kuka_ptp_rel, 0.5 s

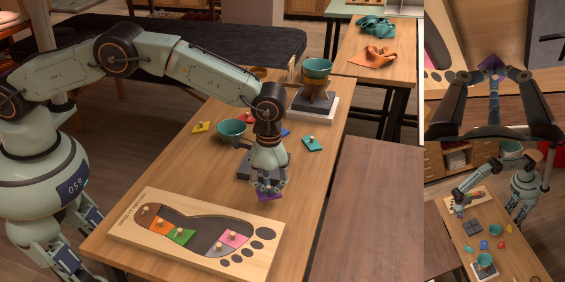R joints -3 56 52 -1 65 -45, 659 32 910, 1 -1 -100, 67 74 0, 6, tips 0 -9 145, 10 5 146, -11 5 146. Torso joints 287. Base. Camera 779 -671 1570, -29 76 -58, 95 30 -7

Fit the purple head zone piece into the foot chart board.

PTP_REL {A1 3.04, A2 -5.63, A3 7.06, A4 -0.03, A5 -2.11, A6 13.87}
GRIP(0.0)
